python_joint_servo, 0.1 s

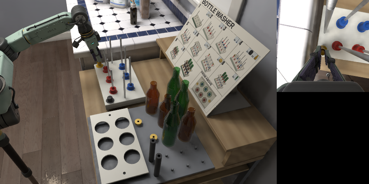R joints -101 88 74 101 -89 -94 -10, 591 403 890, 21 4 -98, 18 -98 0, 10. Torso joints 615. Base. Camera 526 -566 1582, 20 68 -70, 96 -27 1
arm.servo_j([-1.756, 1.530, 1.289, 1.766, -1.545, -1.640, -0.181])
arm.gripper.move(0.010)
torso.move(0.615)
base.move(0.000, 0.000, 0.000)

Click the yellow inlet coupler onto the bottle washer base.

arm.servo_j([-1.759, 1.520, 1.296, 1.772, -1.534, -1.633, -0.182])
arm.gripper.move(0.000)
